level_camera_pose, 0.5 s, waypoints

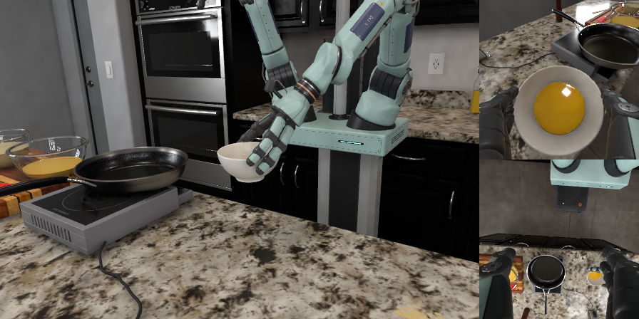R -46 -111 1308, 0 100 0, 81 0 -59, 152, tips 0 -92 177, 15 90 178, -15 90 178. L 13 260 885, -71 68 -15, -21 0 98, 142, tips 0 82 179, 15 -83 179, -15 -83 179. Camera 1371, -1 30 95, 100 4 0
R488472577500600500581500441152t500500500i500500500m500500500 L503565471429568485479500598142t500500500i500500500m500500500

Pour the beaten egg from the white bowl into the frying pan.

R489472577500600500581500442152 L503565471429568484479500598127t500477504i500522504m500521504
